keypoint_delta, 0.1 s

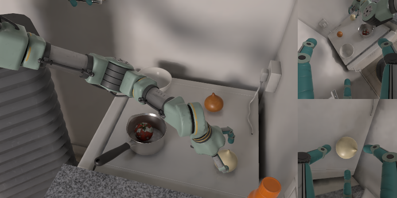R 211 713 534, 49 85 20, 82 -37 -43, 83, tips 0 -50 146, 42 25 146, -42 25 147. L -198 387 945, 66 65 -38, -50 -1 -87, 142, tips 0 82 147, 71 -41 147, -71 -41 147. Camera 739, 0 68 74, 100 1 0

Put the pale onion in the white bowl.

R516529506496502502506497497t500497500i503502500m497502500 L500500500500500499500500499
